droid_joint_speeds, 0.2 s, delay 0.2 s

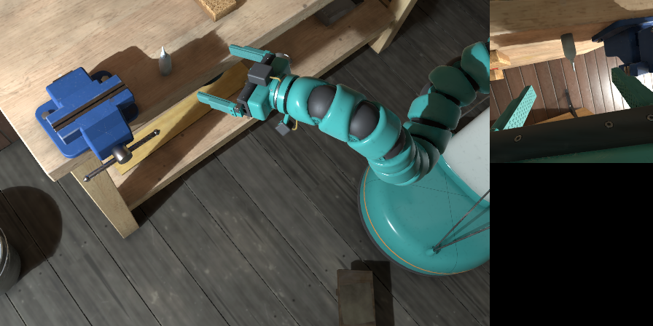R joints 28 18 -27 25 -90 -27 -167, 671 -510 980, 35 -87 -34, 93 37 0, 109. Torso joints 439. Camera 977 -160 1732, -28 -23 -93, -77 63 8

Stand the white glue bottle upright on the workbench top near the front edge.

[0.00, 0.00, 0.00, 0.00, 0.00, 0.00, 0.00, 0.01, 0.000]
